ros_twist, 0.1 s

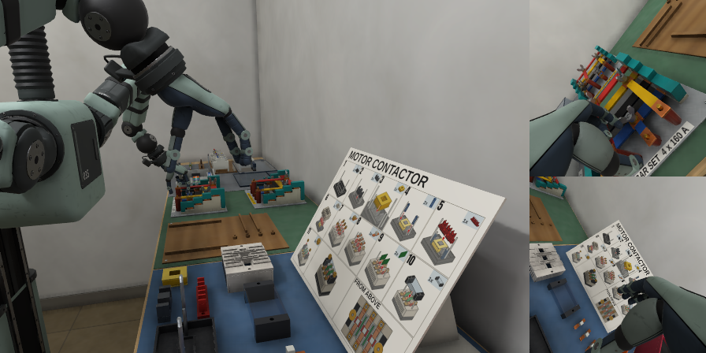R 367 -294 304, 0 0 -100, 95 30 0, 81, tips 13 -10 103, 18 89 104, 3 90 105, -11 90 102. L 264 503 57, 0 0 -100, -100 -3 0, 29, tips 13 -9 104, 14 -64 105, 5 -37 63, -9 -34 55. Base. Camera 367 -780 394, 16 96 -23, 98 -17 -4

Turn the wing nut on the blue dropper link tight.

right_twist: {linear: {x: 0.000, y: 0.000, z: 0.000}, angular: {x: 0.00, y: 0.00, z: 0.00}}
right_gripper: {position: 0.081}
right_thumb: {thumb_x: 0.000, thumb_y: 0.000, thumb_z: 0.000}
right_index: {index_x: 0.000, index_y: 0.000, index_z: 0.000}
right_middle: {middle_x: 0.000, middle_y: 0.000, middle_z: 0.000}
right_ring: {ring_x: 0.000, ring_y: 0.000, ring_z: 0.000}
left_twist: {linear: {x: 0.055, y: -0.068, z: 0.002}, angular: {x: 0.00, y: 0.00, z: 0.00}}
left_gripper: {position: 0.031}
left_thumb: {thumb_x: 0.000, thumb_y: 0.000, thumb_z: 0.000}
left_index: {index_x: -0.014, index_y: -0.003, index_z: -0.001}
left_middle: {middle_x: 0.000, middle_y: 0.000, middle_z: 0.000}
left_ring: {ring_x: 0.000, ring_y: 0.000, ring_z: 0.000}
cmd_vel: {linear: {x: 0.000, y: 0.000}, angular: {z: 0.00}}
